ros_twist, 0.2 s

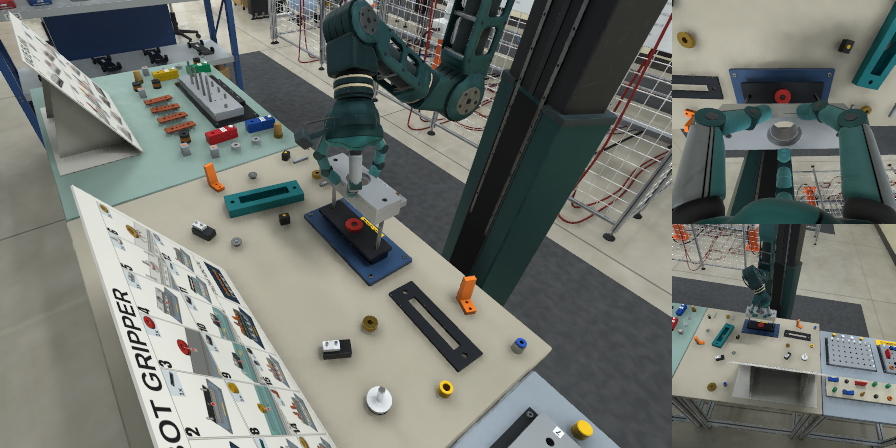R 319 137 157, -2 -3 -100, -5 -100 3, 53, tips 0 -25 147, 22 13 148, -46 27 153. Base. Camera 433 659 551, -13 -72 -68, -99 14 4

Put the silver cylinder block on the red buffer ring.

twist: {linear: {x: 0.001, y: 0.000, z: -0.015}, angular: {x: -0.02, y: -0.03, z: 0.04}}
gripper: {position: 0.038}
thumb: {thumb_x: 0.000, thumb_y: 0.000, thumb_z: 0.000}
index: {index_x: 0.000, index_y: 0.000, index_z: 0.000}
middle: {middle_x: 0.000, middle_y: 0.000, middle_z: 0.000}
cmd_vel: {linear: {x: 0.000, y: 0.000}, angular: {z: 0.00}}
